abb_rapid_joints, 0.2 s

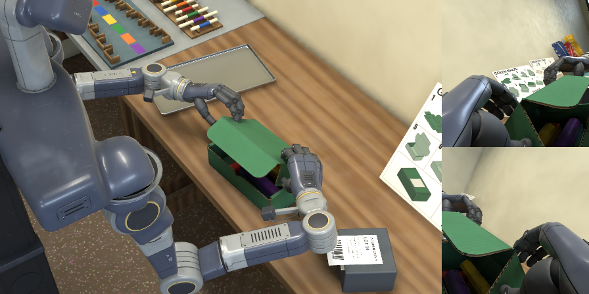R joints 1 19 24 83 77 -91 -67, 503 -114 127, 20 73 -65, 45 52 72, 41, tips 15 19 124, 21 75 125, 4 74 125, -12 75 122, -28 77 109. L joints 76 44 -97 88 -42 44 103, 482 97 125, 18 -79 -59, -55 42 -73, 41, tips 15 -18 125, 21 -75 126, 4 -74 125, -12 -75 122, -27 -77 109. Torso joints 595. Base. Camera -173 -942 1259, 37 61 -70, 84 -55 -3
T_ROB_R: MoveAbsJ [1.0,18.9,24.3,82.9,77.4,-90.9,-66.6], vmax, fine, tool0;
T_ROB_R: g_MoveTo 40.9;
T_ROB_R: Set_thumb [14.7,18.8,124.1];
T_ROB_R: Set_index [21.1,74.8,125.3];
T_ROB_R: Set_middle [4.2,74.4,125.0];
T_ROB_R: Set_ring [-12.3,75.0,121.9];
T_ROB_R: Set_little [-27.5,77.0,109.3];
T_ROB_L: MoveAbsJ [75.8,43.9,-97.2,87.9,-42.3,43.9,103.3], vmax, fine, tool0;
T_ROB_L: g_MoveTo 41.3;
T_ROB_L: Set_thumb [14.5,-18.2,124.9];
T_ROB_L: Set_index [20.5,-75.0,125.7];
T_ROB_L: Set_middle [4.4,-74.0,124.9];
T_ROB_L: Set_ring [-12.4,-75.1,121.5];
T_ROB_L: Set_little [-27.5,-77.1,109.5];
Set_torso [594.6];
Set_base [0.0,0.0,0.0];

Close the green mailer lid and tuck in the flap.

T_ROB_R: MoveAbsJ [2.2,21.1,23.1,82.5,74.8,-94.2,-68.1], vmax, fine, tool0;
T_ROB_R: g_MoveTo 38.0;
T_ROB_R: Set_thumb [15.2,20.0,123.9];
T_ROB_R: Set_index [21.1,72.8,125.3];
T_ROB_R: Set_middle [4.2,74.4,125.1];
T_ROB_R: Set_ring [-12.3,74.8,121.8];
T_ROB_R: Set_little [-27.6,76.8,109.3];
T_ROB_L: MoveAbsJ [73.8,47.5,-97.1,88.2,-43.5,44.1,104.3], vmax, fine, tool0;
T_ROB_L: g_MoveTo 38.3;
T_ROB_L: Set_thumb [15.5,-20.3,123.9];
T_ROB_L: Set_index [20.6,-71.9,125.6];
T_ROB_L: Set_little [-27.5,-77.3,109.5];
Set_base [0.2,0.0,0.0];
